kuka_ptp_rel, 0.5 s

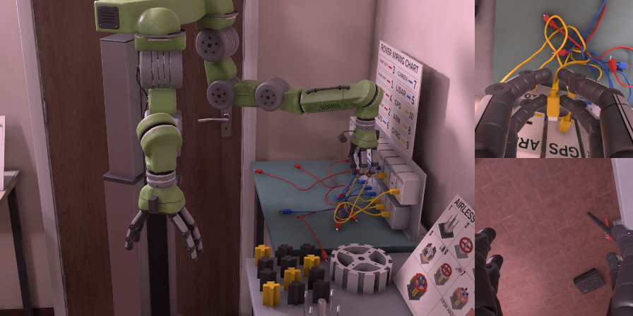R joints 63 5 83 29 110 160 43, 297 -618 265, 0 0 -100, 100 7 0, 126, tips 18 -74 147, 18 74 147, -18 74 147, -18 -74 147. L joints -4 11 72 20 46 -129 1, 593 158 184, 1 0 -100, -65 76 0, 5, tips 19 11 147, 18 -10 146, -18 -14 148, -18 14 148. Torso joints 803. Base. Camera 847 -1629 918, -33 87 -37, 93 36 1

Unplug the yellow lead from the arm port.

L: PTP_REL {A1 0.53, A2 -7.92, A3 11.31, A4 -3.07, A5 1.03, A6 -1.36, A7 20.44}
L: GRIP(4.4)
L: SET_thumb({thumb_x 0.0, thumb_y -0.9, thumb_z -0.2})
L: SET_middle({middle_x 0.0, middle_y 4.3, middle_z -1.9})
L: SET_ring({ring_x 0.0, ring_y -3.2, ring_z -1.1})
